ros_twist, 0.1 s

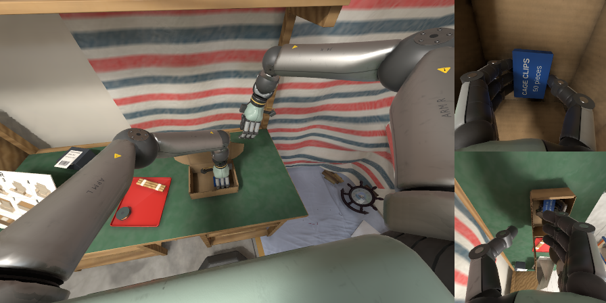R 619 -177 1016, 1 27 -96, -100 -1 -1, 40, tips 0 -30 145, 23 28 147, 0 28 147, -23 28 146. L 535 -54 761, 0 0 -100, 100 -2 0, 52, tips 0 36 145, 23 -34 147, 0 -34 147, -23 -34 147. Base. Head -10 50. Camera 132 -15 1484, 63 -11 -77, -17 -99 0

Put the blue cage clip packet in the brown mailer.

right_twist: {linear: {x: 0.000, y: 0.000, z: 0.000}, angular: {x: 0.00, y: 0.00, z: 0.00}}
right_gripper: {position: 0.040}
right_thumb: {thumb_x: 0.000, thumb_y: 0.000, thumb_z: 0.000}
right_index: {index_x: 0.000, index_y: 0.000, index_z: 0.000}
right_middle: {middle_x: 0.000, middle_y: 0.000, middle_z: 0.000}
right_ring: {ring_x: 0.000, ring_y: 0.000, ring_z: 0.000}
left_twist: {linear: {x: 0.000, y: 0.000, z: 0.000}, angular: {x: 0.00, y: 0.00, z: 0.00}}
left_gripper: {position: 0.054}
left_thumb: {thumb_x: 0.000, thumb_y: 0.015, thumb_z: 0.003}
left_index: {index_x: 0.000, index_y: 0.000, index_z: 0.000}
left_middle: {middle_x: 0.000, middle_y: 0.000, middle_z: 0.000}
left_ring: {ring_x: 0.000, ring_y: 0.000, ring_z: 0.000}
cmd_vel: {linear: {x: 0.000, y: 0.000}, angular: {z: 0.00}}
head: {pan: 0.00, tilt: 0.00}
